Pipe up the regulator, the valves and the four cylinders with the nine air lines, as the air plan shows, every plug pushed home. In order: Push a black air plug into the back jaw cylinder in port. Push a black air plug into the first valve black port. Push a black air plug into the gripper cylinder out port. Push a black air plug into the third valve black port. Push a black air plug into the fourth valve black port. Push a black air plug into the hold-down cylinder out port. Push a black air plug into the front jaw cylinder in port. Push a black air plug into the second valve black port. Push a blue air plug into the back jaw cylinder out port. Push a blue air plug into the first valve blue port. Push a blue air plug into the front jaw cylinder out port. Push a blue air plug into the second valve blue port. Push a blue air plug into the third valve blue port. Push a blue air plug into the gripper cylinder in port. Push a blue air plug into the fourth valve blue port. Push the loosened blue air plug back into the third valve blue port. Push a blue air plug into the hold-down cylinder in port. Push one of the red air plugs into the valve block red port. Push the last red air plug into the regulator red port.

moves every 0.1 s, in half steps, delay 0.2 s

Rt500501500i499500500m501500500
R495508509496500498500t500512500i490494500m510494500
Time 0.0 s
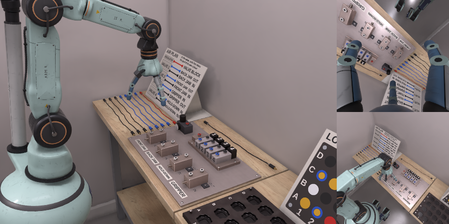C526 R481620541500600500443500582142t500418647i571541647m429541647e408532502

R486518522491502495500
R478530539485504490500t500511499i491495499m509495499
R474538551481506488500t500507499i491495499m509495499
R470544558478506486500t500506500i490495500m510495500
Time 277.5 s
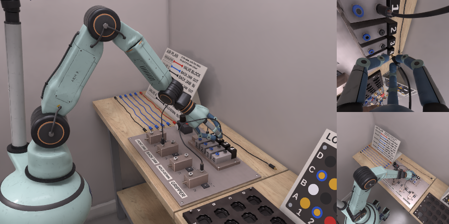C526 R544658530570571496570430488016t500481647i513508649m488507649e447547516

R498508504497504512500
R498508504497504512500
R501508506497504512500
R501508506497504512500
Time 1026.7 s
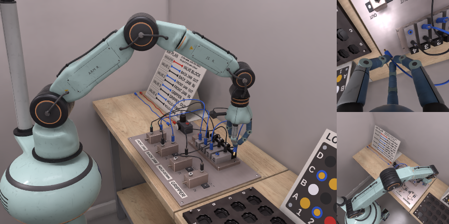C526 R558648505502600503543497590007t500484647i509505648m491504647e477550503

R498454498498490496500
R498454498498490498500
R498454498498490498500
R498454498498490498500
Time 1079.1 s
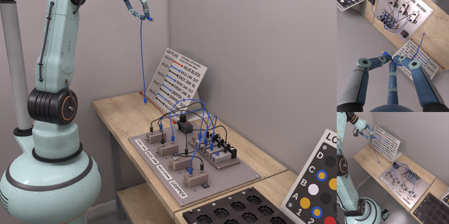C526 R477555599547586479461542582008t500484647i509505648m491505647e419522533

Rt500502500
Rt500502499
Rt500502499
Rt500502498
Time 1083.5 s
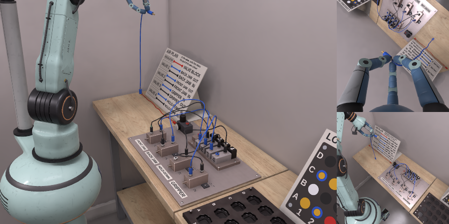C526 R477547596551583478463545582007t500485646i509505648m491505647e419522532

R509458471499500490500
R510456467499500490500
R514456460497500490500
R517460454497500490500t500501500
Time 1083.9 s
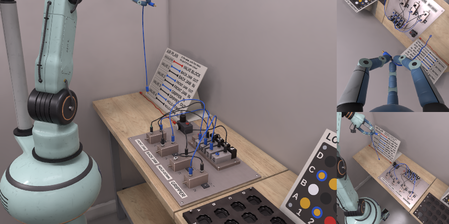C526 R480537589557579477466548581007t500484647i509505648m491505647e418520528

R520464449497498492500
R522468449499498494500
R524470449499500494500t500501499
R524474447497500494500
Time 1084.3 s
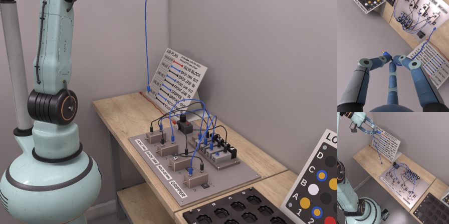C526 R484530580561576477468550580007t500485647i509505648m491505647e416518521

R524478445497498494500
R524482441
R524488441500500496500t500499500
R528494443498500496500t500499501
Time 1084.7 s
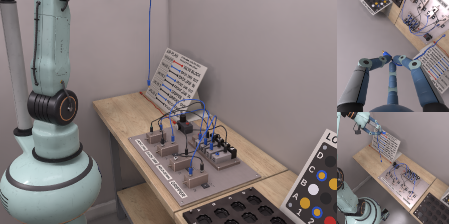C526 R490525566564573477469552580007t500486646i509505648m491505647e414516512

R528498445
R528500445
R526500445
R526498443
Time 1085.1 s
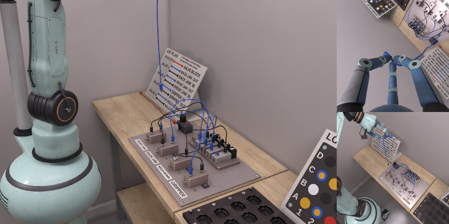C526 R495524556565572476469553579007t500485647i509505648m491505647e411515504

R524496443498502498500
R524496443
R526498443
R528500441t500500499
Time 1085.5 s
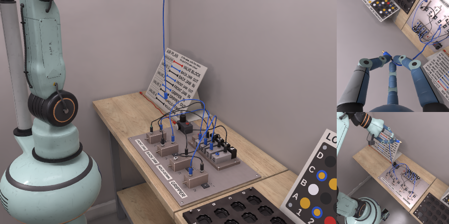C526 R501524543565572475470554579007t500485647i509505648m491505647e407514500

R526500443
R526500445
R528500443498502500500
R528500443
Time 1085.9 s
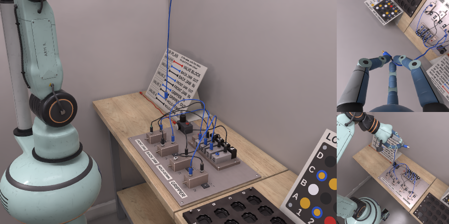C526 R507524531565572475470554579007t500485646i509505648m491505647e403514497

R530500442498500498500t500500501
R530498440
R530500440498500500500
R530502442496500500500
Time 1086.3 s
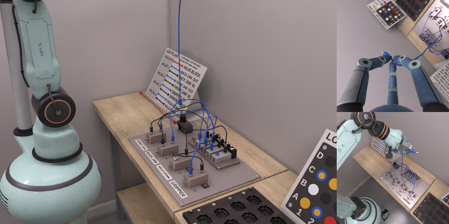C526 R514524518565571474471555578007t500484647i509505648m491505647e401514498

R530504442496500500500
R530504442
R530502442498500500500t500500499
R530502442496500502500
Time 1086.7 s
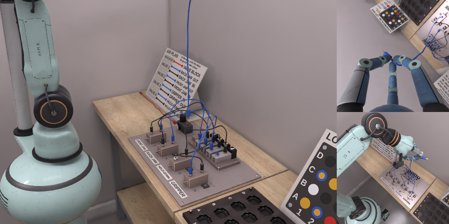C526 R520525505565572473470556577007t500485647i509505648m491505647e402514500

R532502446t500501499
R534502446496500500500t500501500
R534502446t500500501
R534502446496500502500
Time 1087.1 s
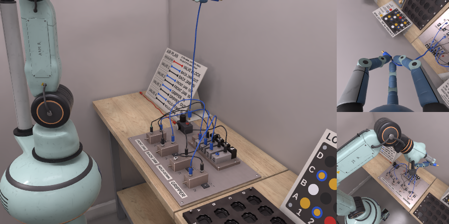C526 R528525492564572472469557576007t500485646i509505648m491505647e408514502

R537510452497498506500
R544518461497498508500
R547528473497500508500
R549534484497500508500t500499499
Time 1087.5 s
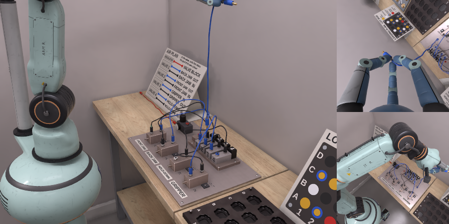C526 R535527483561574472465557575007t500485647i509505648m491505647e417515502

R545542493495500511500
R542546499497500510500
R537550506497498512500
R529552509498498514500t500500501
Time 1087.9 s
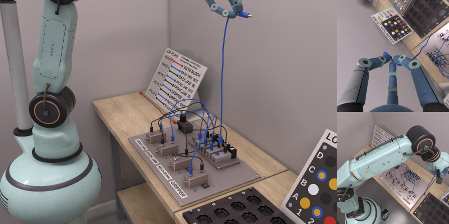C526 R546538481554579470460555573008t500484646i509505648m491505647e429518501

R525554511498500516500
R523552511498500514500
R521550510499498512500
R517548508499498512500
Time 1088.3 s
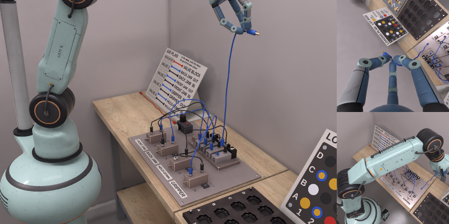C526 R551548483546583469454552572008t500484647i509505648m491505647e439521502

R513540505499500510500
R511536505499500508500
R508532503499500508500
R506526503499498506500
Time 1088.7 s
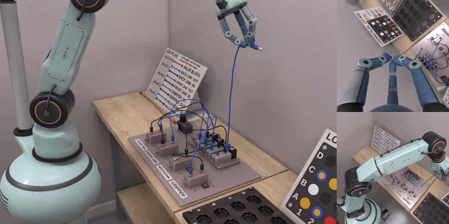C526 R554558484539587468449549571008t500484647i509505648m491505647e444524502

R504520502500498504500
R502516502500500504500
R502510502
R502506502
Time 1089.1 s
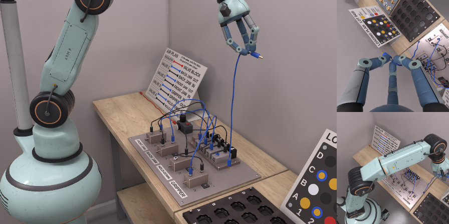C526 R555562485536588468447547571008t500484647i509505648m491505647e447525502

hold
R500500500
hold
hold
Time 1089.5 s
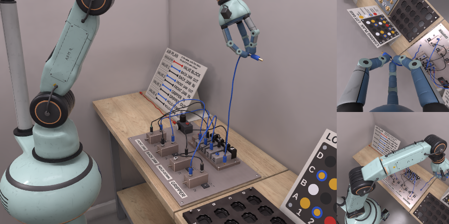C526 R555563485536588468447547571008t500484647i509505648m491505647e447525502

hold
hold
hold
hold
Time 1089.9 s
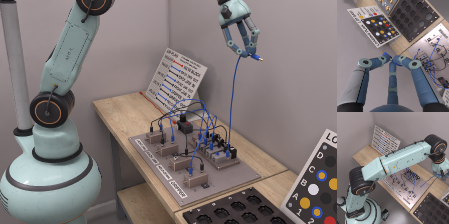C526 R555563485536588468447547571008t500484647i509505648m491505647e447525502

hold
hold
hold
hold
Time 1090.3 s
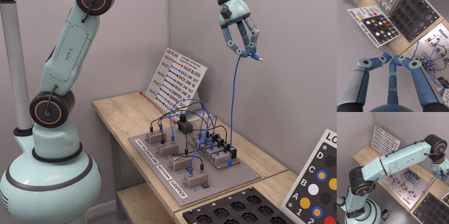C526 R555563485536588468447547571008t500484647i509505648m491505647e447525502

hold
hold
hold
hold
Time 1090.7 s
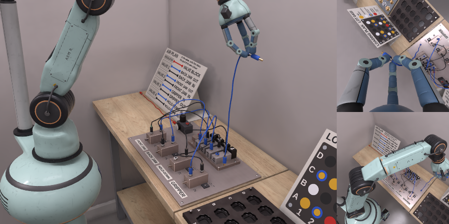C526 R555563485536588468447547571008t500484647i509505648m491505647e447525502

hold
hold
hold
hold
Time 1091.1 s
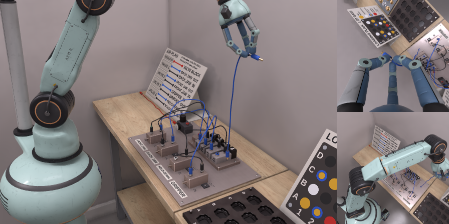C526 R555563485536588468447547571008t500484647i509505648m491505647e447525502

hold
hold
hold
hold
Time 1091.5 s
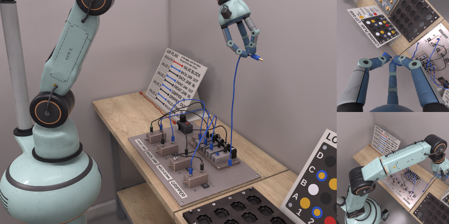C526 R555563485536588468447547571008t500484647i509505648m491505647e447525502

hold
hold
hold
hold
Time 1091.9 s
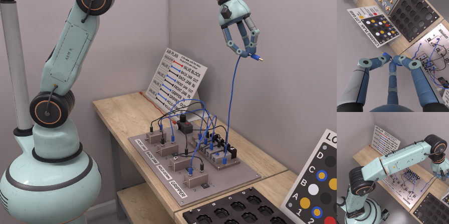C526 R555563485536588468447547571008t500484647i509505648m491505647e447525502

hold
hold
hold
hold
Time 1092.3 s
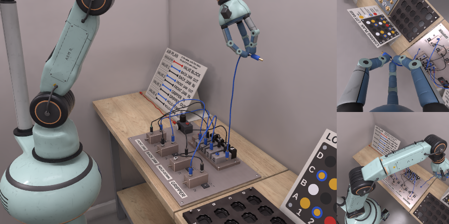C526 R555563485536588468447547571008t500484647i509505648m491505647e447525502

hold
hold
hold
hold
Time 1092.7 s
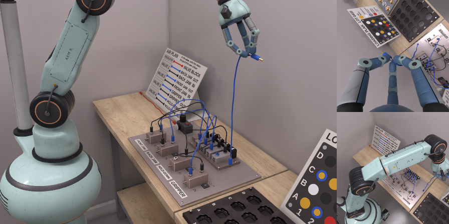C526 R555563485536588468447547571008t500484647i509505648m491505647e447525502

hold
hold
hold
hold
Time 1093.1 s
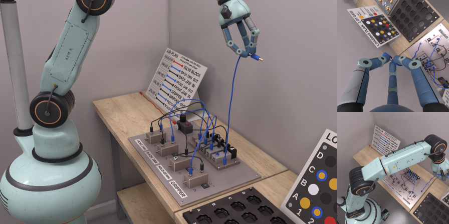C526 R555563485536588468447547571008t500484647i509505648m491505647e447525502

hold
hold
hold
hold
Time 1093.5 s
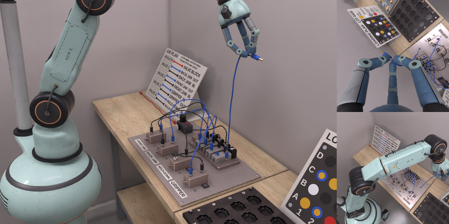C526 R555563485536588468447547571008t500484647i509505648m491505647e447525502

hold
hold
hold
hold
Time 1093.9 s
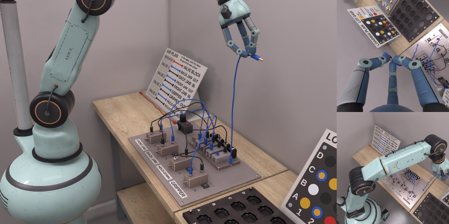C526 R555563485536588468447547571008t500484647i509505648m491505647e447525502

hold
hold
hold
hold
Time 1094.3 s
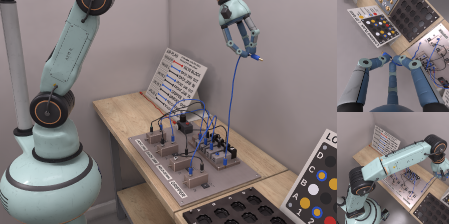C526 R555563485536588468447547571008t500484647i509505648m491505647e447525502

hold
hold
hold
hold
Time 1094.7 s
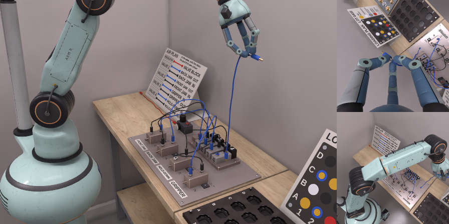C526 R555563485536588468447547571008t500484647i509505648m491505647e447525502

hold
hold
hold
hold
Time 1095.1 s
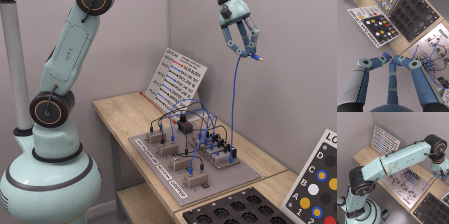C526 R555563485536588468447547571008t500484647i509505648m491505647e447525502

hold
hold
hold
hold
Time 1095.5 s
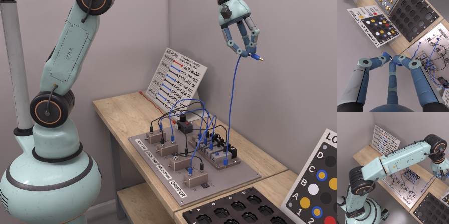C526 R555563485536588468447547571008t500484647i509505648m491505647e447525502

hold
hold
hold
hold
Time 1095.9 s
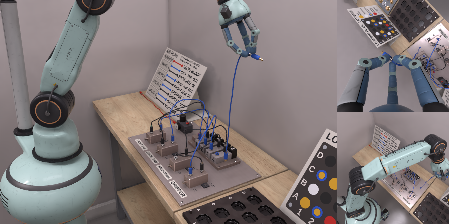C526 R555563485536588468447547571008t500484647i509505648m491505647e447525502

hold
hold
hold
hold
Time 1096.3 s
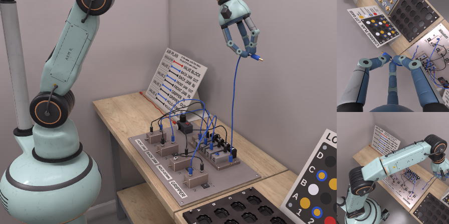C526 R555563485536588468447547571008t500484647i509505648m491505647e447525502

hold
hold
hold
hold
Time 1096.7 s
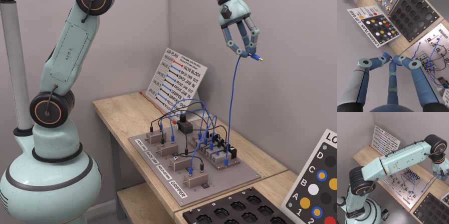C526 R555563485536588468447547571008t500484647i509505648m491505647e447525502

hold
hold
hold
hold
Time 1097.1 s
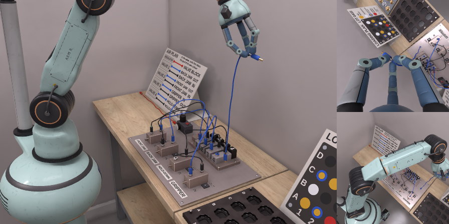C526 R555563485536588468447547571008t500484647i509505648m491505647e447525502

hold
hold
hold
hold
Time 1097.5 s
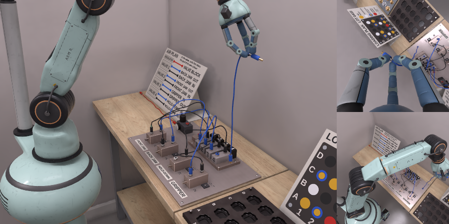C526 R555563485536588468447547571008t500484647i509505648m491505647e447525502

hold
hold
hold
hold
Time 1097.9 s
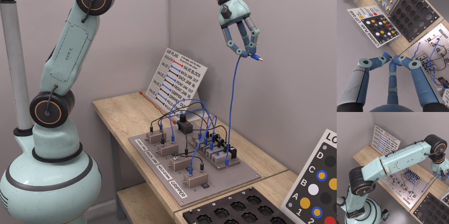C526 R555563485536588468447547571008t500484647i509505648m491505647e447525502

hold
hold
hold
hold
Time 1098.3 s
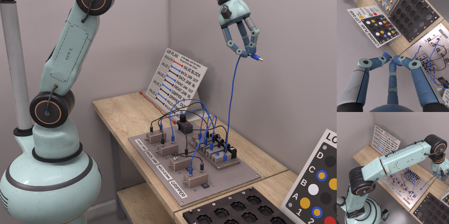C526 R555563485536588468447547571008t500484647i509505648m491505647e447525502

hold
hold
hold
hold
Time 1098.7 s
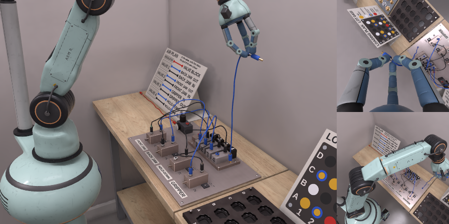C526 R555563485536588468447547571008t500484647i509505648m491505647e447525502

hold
hold
hold
hold
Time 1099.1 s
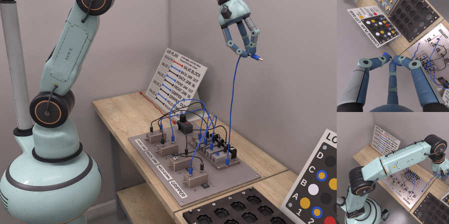C526 R555563485536588468447547571008t500484647i509505648m491505647e447525502

hold
hold
hold
hold
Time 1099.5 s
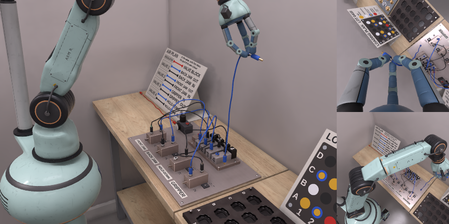C526 R555563485536588468447547571008t500484647i509505648m491505647e447525502

hold
hold
hold
hold
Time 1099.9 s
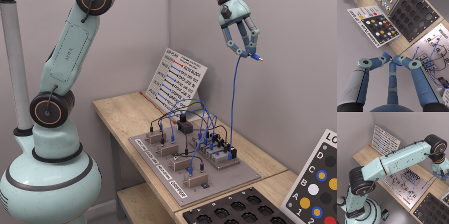C526 R555563485536588468447547571008t500484647i509505648m491505647e447525502

hold
hold
hold
hold
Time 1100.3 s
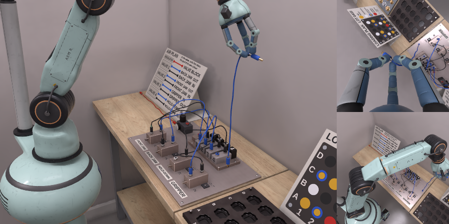C526 R555563485536588468447547571008t500484647i509505648m491505647e447525502

hold
hold
hold
hold
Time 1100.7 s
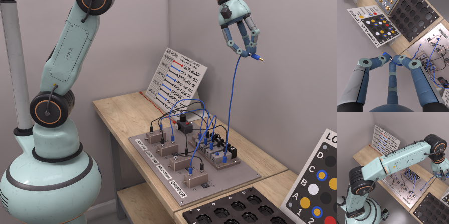C526 R555563485536588468447547571008t500484647i509505648m491505647e447525502

hold
hold
hold
hold
